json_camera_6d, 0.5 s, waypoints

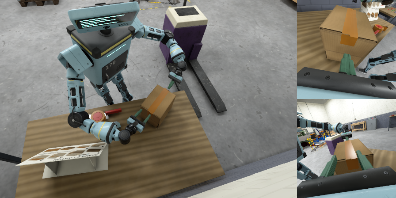R -25 98 979, 57 -62 54, 82 51 -27, 59. L 173 -95 1211, -52 85 5, -81 -52 27, 0. Base. Camera 1115, 5 -53 -84
{"right": {"position": [-0.025, 0.098, 0.979], "rotation": [0.104, -0.596, -0.796, 0.818, 0.506, -0.272], "gripper": 0.059}, "left": {"position": [0.173, -0.095, 1.211], "rotation": [-0.254, -0.101, -0.962, -0.812, -0.517, 0.269], "gripper": 0.000}, "base": [0.000, 0.000, 0.000]}

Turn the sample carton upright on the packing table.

{"right": {"position": [-0.028, 0.142, 1.046], "rotation": [0.101, -0.596, -0.796, 0.812, 0.512, -0.280], "gripper": 0.059}, "left": {"position": [0.173, -0.095, 1.211], "rotation": [-0.255, -0.102, -0.962, -0.812, -0.517, 0.270], "gripper": 0.000}, "base": [0.000, 0.000, 0.000]}
